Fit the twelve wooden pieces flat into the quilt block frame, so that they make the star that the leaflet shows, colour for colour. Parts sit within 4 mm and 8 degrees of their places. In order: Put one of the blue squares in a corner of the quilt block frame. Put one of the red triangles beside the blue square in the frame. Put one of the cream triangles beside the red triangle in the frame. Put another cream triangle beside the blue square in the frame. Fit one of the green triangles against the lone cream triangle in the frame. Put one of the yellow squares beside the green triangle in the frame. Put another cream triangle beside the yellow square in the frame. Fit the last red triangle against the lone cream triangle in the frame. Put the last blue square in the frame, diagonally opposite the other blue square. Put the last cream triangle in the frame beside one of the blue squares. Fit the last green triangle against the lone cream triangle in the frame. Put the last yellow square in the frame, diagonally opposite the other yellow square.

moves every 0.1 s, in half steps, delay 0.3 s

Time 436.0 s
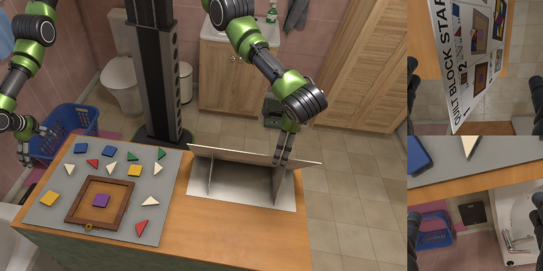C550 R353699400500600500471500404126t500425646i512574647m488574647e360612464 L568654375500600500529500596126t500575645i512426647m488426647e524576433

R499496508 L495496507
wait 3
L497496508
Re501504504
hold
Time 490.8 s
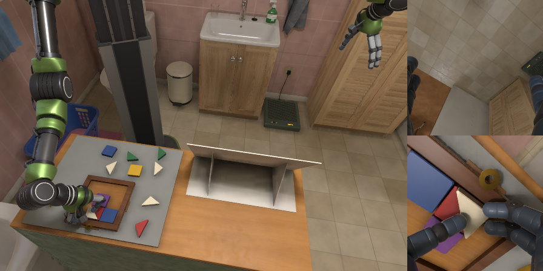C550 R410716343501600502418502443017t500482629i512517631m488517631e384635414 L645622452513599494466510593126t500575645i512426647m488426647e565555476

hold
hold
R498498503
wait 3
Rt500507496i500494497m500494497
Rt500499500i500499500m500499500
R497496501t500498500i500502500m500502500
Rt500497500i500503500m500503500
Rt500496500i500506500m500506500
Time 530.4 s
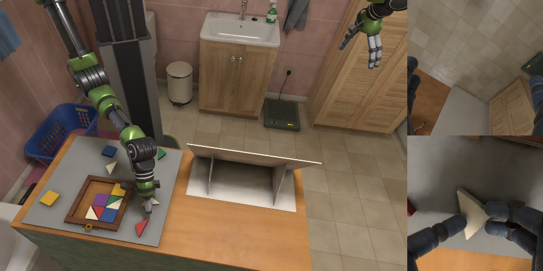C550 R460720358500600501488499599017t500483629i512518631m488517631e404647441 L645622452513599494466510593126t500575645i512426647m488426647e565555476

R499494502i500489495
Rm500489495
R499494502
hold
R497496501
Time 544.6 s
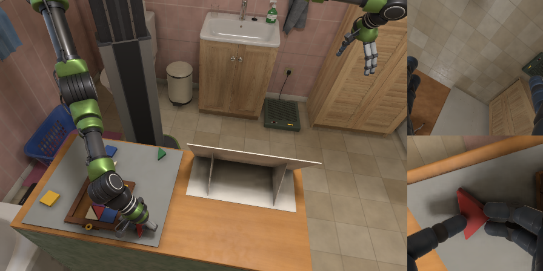C550 R454720334499600500406499535017t500483629i512517631m488517631e404637415 L645628452513599494466510593126t500575645i512426647m488426647e565562476

R500484500t500507497i500494497m500494497
R499476502
R496470502t500508496i500493497m500493497
R496464502
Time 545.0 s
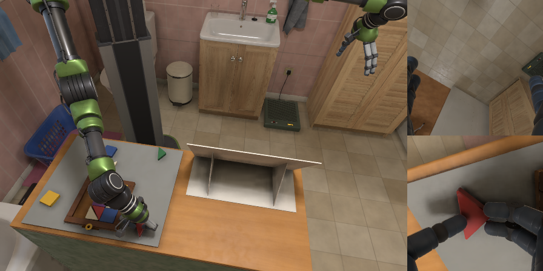C550 R454720334499600500406499535017t500483629i512517631m488517631e404638416 L645628452513599494466510593126t500575645i512426647m488426647e565562476

R496464502t500509495i500492496m500492496
R496474502
Rt500510494
R497492501
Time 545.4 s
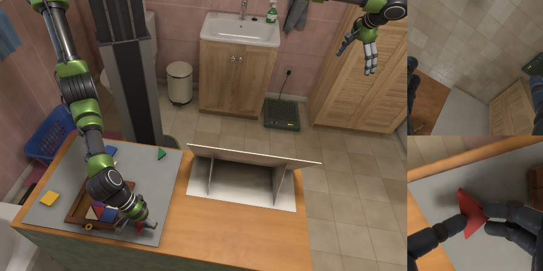C550 R454716334499600500406499535017t500483629i512517631m488517631e403639417 L645628452513599494466510593126t500575645i512426647m488426647e565562476

Rt500511493i500491495m500491495
hold
hold
R493496505500498500500t500513493i500489495m500490495
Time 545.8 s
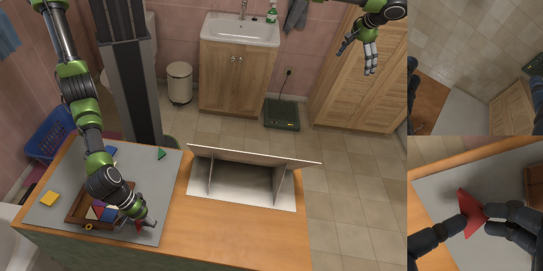C550 R454713334499600500406499535017t500483629i512517631m488517631e403640418 L645628452513599494466510593126t500575645i512426647m488426647e565562476

R488492509500494500500
R470488524500482500500
R451486541500468500500
R425486563500452500500
R406486580500438500500
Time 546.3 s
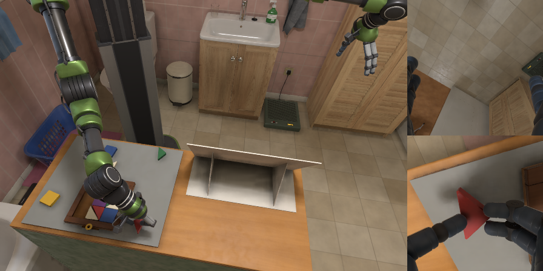C550 R453712335499600500406499533017t500483629i512517631m488517631e402640418 L645628452513599494466510593126t500575645i512426647m488426647e565562476

R393488591501428498500
R386490596501424498500
R383496597501422498500
R385500598501424498500
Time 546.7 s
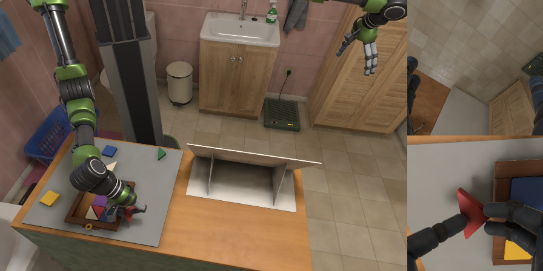C550 R442710344499600499400499507017t500483629i512517631m488517631e396648426 L645628452513599494466510593126t500575645i512426647m488426647e565562476

R394506589503430499500
R407512578503440499500
R429516556503454499500
R450518539502470501500
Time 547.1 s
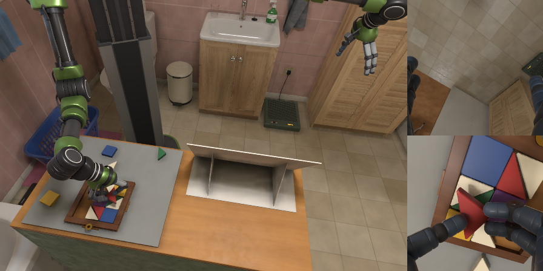C550 R424710359501600498406500466017t500483629i512517631m488517631e387656437 L645628452513599494466510593126t500575645i512426647m488426647e565562476

R472514521502484501500
R485508510502492501500
hold
hold
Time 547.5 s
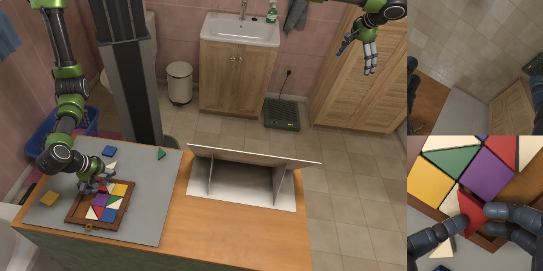C550 R413712368501600499417501444017t500483629i512517631m488517631e383659443 L645628452513599494466510593126t500575645i512426647m488426647e565562476

hold
R500504500504500500500
R501510498
R501516498504502500500
R498518499503502499500
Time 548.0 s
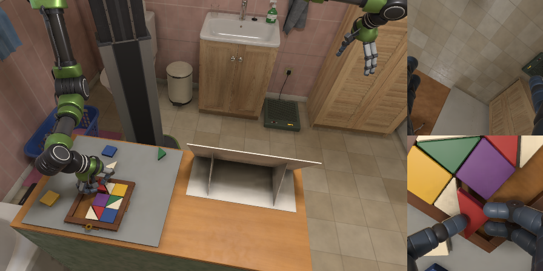C550 R412713369501600500418501442017t500483629i512517631m488517631e382659444 L645628452513599494466510593126t500575645i512426647m488426647e565562476

R497516501
R497512501
R504506498
R509504496
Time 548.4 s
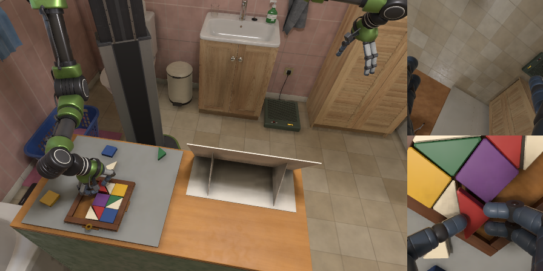C550 R412715368501600502418502443017t500483629i512517631m488517631e383659442 L645628452513599494466510593126t500575645i512426647m488426647e565562476

R509502496
R505500499
hold
hold
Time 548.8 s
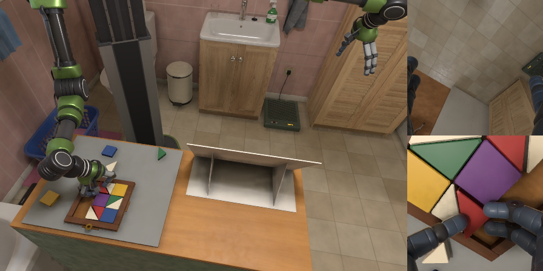C550 R413717368501600503418502443017t500483629i512517631m488517631e383658442 L645628452513599494466510593126t500575645i512426647m488426647e565562476

hold
Rt500510494i500492496m500492496
Rt500504498i500497499m500497499
Rt500499500i500501500m500501500
Rt500498500i500502500m500502500
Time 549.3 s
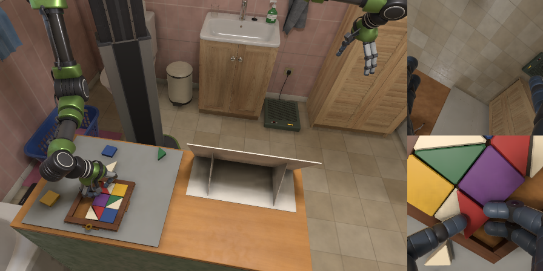C550 R414717368501600503418502443017t500483629i512517631m488517631e383658441 L645628452513599494466510593126t500575645i512426647m488426647e565562476

Rt500496500i500504500m500504500
Rt500493500i500507500m500507500
Rt500487500i500513500m500513500
Ri500511500
hold
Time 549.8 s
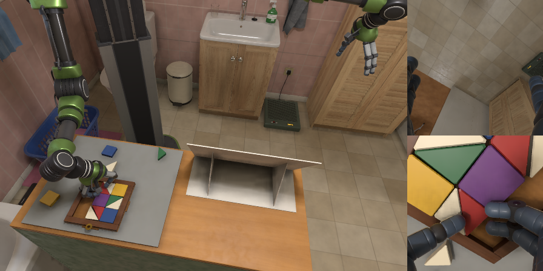C550 R414717367501600503418502443022t500480629i512519631m488519631e383658441 L645628452513599494466510593126t500575645i512426647m488426647e565562476

hold
R497496501
R497486501
R498474503498502499500
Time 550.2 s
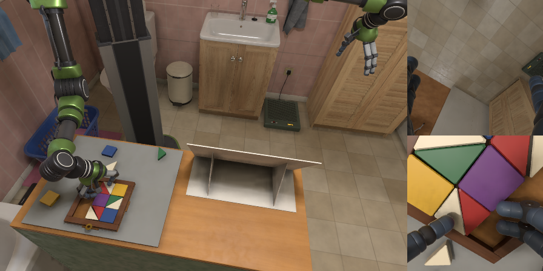C550 R414717367501600503418502443045t500469629i512531631m488530631e383658441 L645628452513599494466510593126t500575645i512426647m488426647e565562476

R494466522497510498500
R489466547495522497500
R487474580498540499500
R483482607502556501500
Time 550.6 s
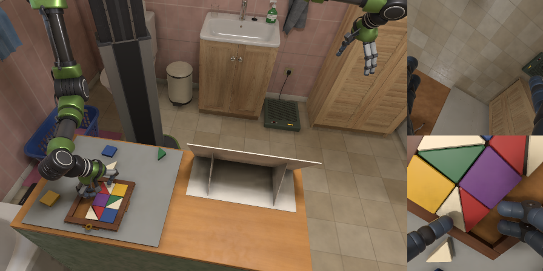C550 R414714368501600502418502443046t500468629i512531631m488531631e383658441 L645628452513599494466510593126t500575645i512426647m488426647e565562476

R482488628503568502500
R480492640501576503500
R479496647499578502500
R478500648499578502500
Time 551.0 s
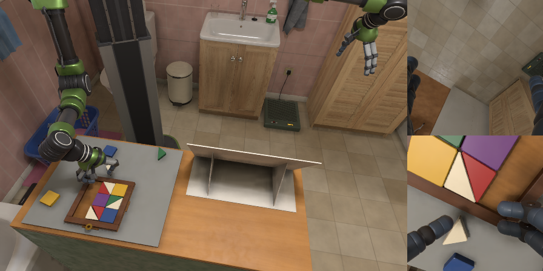C550 R413711377502600501409502459046t500468629i512531631m488531631e380663455 L645628452513599494466510593126t500575645i512426647m488426647e565562476

R478508632500570500500
R481512611500558500500
R483518578500540500500
R487518550499526502500
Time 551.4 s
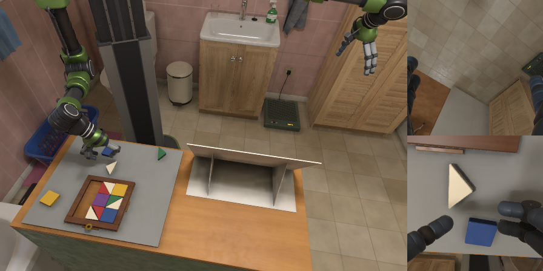C550 R409710403500600500400500505046t500468629i512531631m488531631e375665484 L645628453513599494466510593126t500575645i512426647m488426647e565562476

R491514527
hold
hold
hold
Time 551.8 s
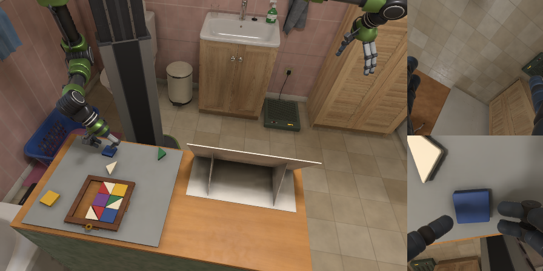C550 R407713415500600500404500528046t500468629i512531631m488531631e371661503 L645628453513599494466510593126t500575645i512426647m488426647e565563476

hold
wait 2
R498500499
R499502497
hold
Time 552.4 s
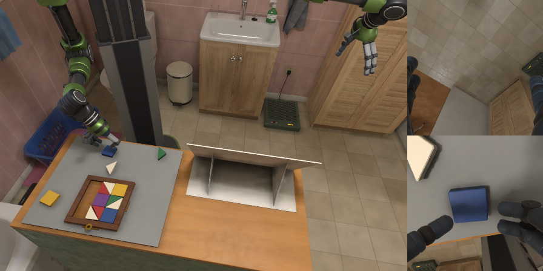C550 R407713416499600500404499529046t500468629i512531631m488531631e370660505 L645628452513599494466510593126t500575645i512426647m488426647e565563476

hold
hold
R503508502
R508518502501498498500
R506528501
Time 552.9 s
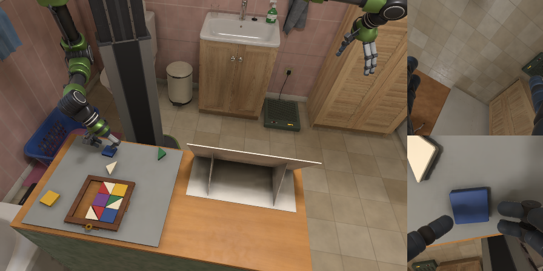C550 R407714416499600500404499529046t500468629i512531631m488531631e370661505 L645628452513599494466510593126t500575645i512426647m488426647e565563476

R502532501
R499528502
R499524502
hold
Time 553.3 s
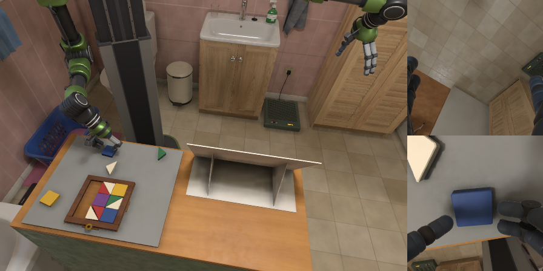C550 R408717416500600500404500528046t500468629i512531631m488531631e370661504 L645628453513599494466510593126t500575645i512426647m488426647e565563476

R497508501
hold
hold
R497500501
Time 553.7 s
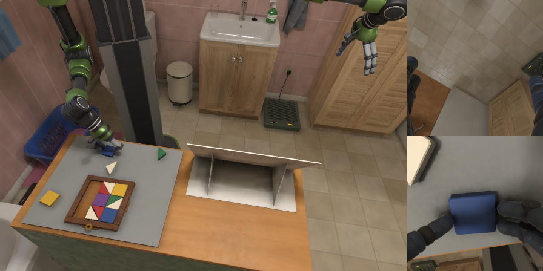C550 R408720416500600501404500528046t500468629i512531631m488531631e370661504 L645628452513599494466510593126t500575645i512426647m488426647e565563476

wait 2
Rt500505501i500495500m500495500
hold
Ri500495500m500495500
Rt500501500i500499500m500499500
Rt500503498i500498499m500498499
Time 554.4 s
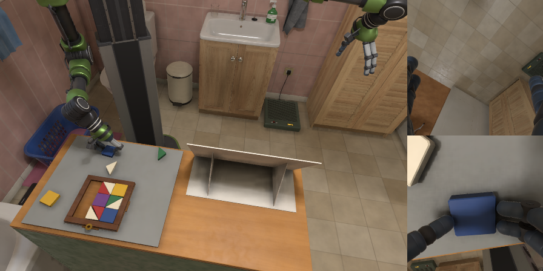C550 R408721416500600501404500528043t500470629i512530631m488529631e370661504 L645628452513599494466510593126t500575645i512426647m488426647e565563476

hold
Rt500505498i500496499m500496499
R499498502i500496499
Rt500504499
R499496502t500505498i500495498m500495498
R497494501t500506498
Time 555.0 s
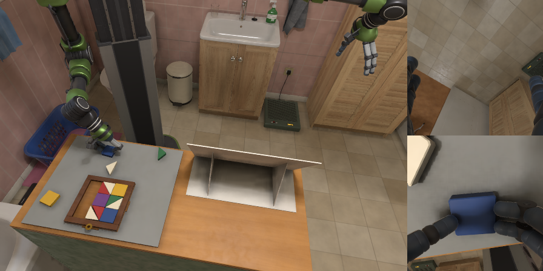C550 R408720416500600500404500528037t500473628i512528631m488528631e370661504 L645628452513599494466510593126t500575645i512426647m488426647e565563476

R497490501i500495498m500495498
R497482501
R496474502t500508497i500494498m500494498
R496468502
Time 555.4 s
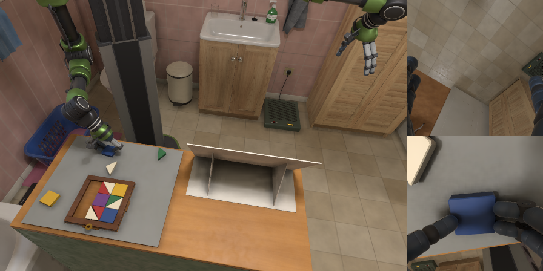C550 R409720416500600501404500528037t500473629i512527631m488527631e369661504 L645628452513599494466510593126t500575645i512426647m488426647e565563476

R497464501t500509496i500493497m500493497
R497470501
R497480501t500510495i500492497m500492497
hold
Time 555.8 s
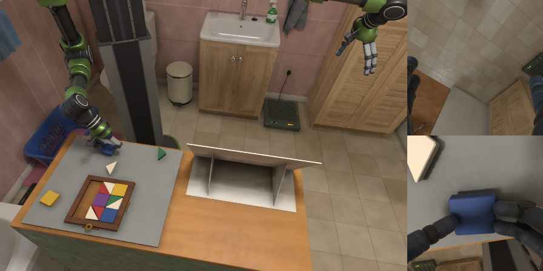C550 R408716416500600500404500528037t500473629i512527631m488527631e370661504 L645628452513599494466510593126t500575645i512426647m488426647e565563476

Rt500512495i500491497m500491497
hold
hold
R497494489500498500500t500513494i500490496m500490496
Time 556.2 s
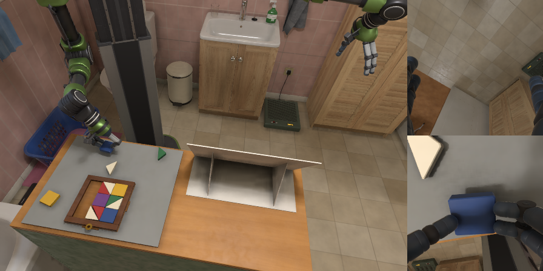C550 R408713416500600500404500528037t500473629i512527631m488527631e370661504 L645628452513599494466510593126t500575645i512426647m488426647e565563476

R497488473
R492484440500494500500t500514493i500489496m500489496
R489486411500492500500
R486488384500490500500
R485492365500490500500
